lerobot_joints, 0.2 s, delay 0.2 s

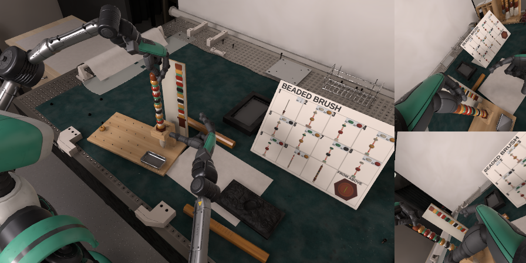R joints 59 76 -41 117 -47 13 -139, 568 -154 1075, 13 99 0, 99 -13 0, 96, tips 16 -12 123, 24 106 124, 6 106 125, -10 40 66, -22 39 60. L joints 139 15 -86 66 95 -84 36, 586 -18 1181, 0 0 -100, -94 33 0, 0, tips 16 -58 117, 23 -47 123, 6 -50 123, -10 -43 56, -21 -42 51. Torso joints 156. Base. Camera 116 -598 1706, 52 47 -72, 66 -75 -1
{"right_j1.pos": 59.0, "right_j2.pos": 75.9, "right_j3.pos": -41.3, "right_j4.pos": 116.6, "right_j5.pos": -47.1, "right_j6.pos": 13.0, "right_j7.pos": -139.0, "right_grip.pos": 100, "right_thumb_x.pos": 16.0, "right_thumb_y.pos": -11.7, "right_thumb_z.pos": 123.2, "right_index_x.pos": 23.7, "right_index_y.pos": 106.4, "right_index_z.pos": 124.0, "right_middle_x.pos": 6.0, "right_middle_y.pos": 106.4, "right_middle_z.pos": 124.9, "right_ring_x.pos": -10.1, "right_ring_y.pos": 40.0, "right_ring_z.pos": 65.8, "right_little_x.pos": -21.6, "right_little_y.pos": 38.8, "right_little_z.pos": 59.7, "left_j1.pos": 138.6, "left_j2.pos": 14.8, "left_j3.pos": -85.8, "left_j4.pos": 66.1, "left_j5.pos": 94.7, "left_j6.pos": -84.5, "left_j7.pos": 35.5, "left_grip.pos": 0, "left_thumb_x.pos": 16.0, "left_thumb_y.pos": -58.3, "left_thumb_z.pos": 116.9, "left_index_x.pos": 22.7, "left_index_y.pos": -46.8, "left_index_z.pos": 122.7, "left_middle_x.pos": 5.9, "left_middle_y.pos": -50.1, "left_middle_z.pos": 122.5, "left_ring_x.pos": -10.3, "left_ring_y.pos": -43.3, "left_ring_z.pos": 56.0, "left_little_x.pos": -21.5, "left_little_y.pos": -42.0, "left_little_z.pos": 51.1, "t1.pos": 155.9, "forward.pos": 0.0, "left.pos": 0.0, "turn_left.pos": 0.0}

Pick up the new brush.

{"right_j1.pos": 59.0, "right_j2.pos": 75.9, "right_j3.pos": -41.3, "right_j4.pos": 116.5, "right_j5.pos": -47.1, "right_j6.pos": 13.0, "right_j7.pos": -138.9, "right_grip.pos": 43, "right_thumb_x.pos": 65.5, "right_thumb_y.pos": 96.3, "right_thumb_z.pos": 78.1, "right_index_x.pos": 26.7, "right_index_y.pos": 142.0, "right_index_z.pos": 98.7, "right_middle_x.pos": 4.1, "right_middle_y.pos": 151.6, "right_middle_z.pos": 103.5, "right_ring_x.pos": -16.6, "right_ring_y.pos": 131.7, "right_ring_z.pos": 109.4, "right_little_x.pos": -38.9, "right_little_y.pos": 101.7, "right_little_z.pos": 100.5, "left_j1.pos": 138.5, "left_j2.pos": 14.8, "left_j3.pos": -85.8, "left_j4.pos": 66.1, "left_j5.pos": 94.7, "left_j6.pos": -84.5, "left_j7.pos": 35.5, "left_grip.pos": 0, "left_thumb_x.pos": 18.0, "left_thumb_y.pos": -65.5, "left_thumb_z.pos": 112.7, "left_index_x.pos": 20.5, "left_index_y.pos": -40.5, "left_index_z.pos": 120.1, "left_middle_x.pos": 5.6, "left_middle_y.pos": -43.1, "left_middle_z.pos": 118.6, "left_ring_x.pos": -10.4, "left_ring_y.pos": -43.5, "left_ring_z.pos": 55.9, "left_little_x.pos": -21.0, "left_little_y.pos": -41.2, "left_little_z.pos": 51.3, "t1.pos": 155.9, "forward.pos": 0.0, "left.pos": 0.1, "turn_left.pos": 0.0}
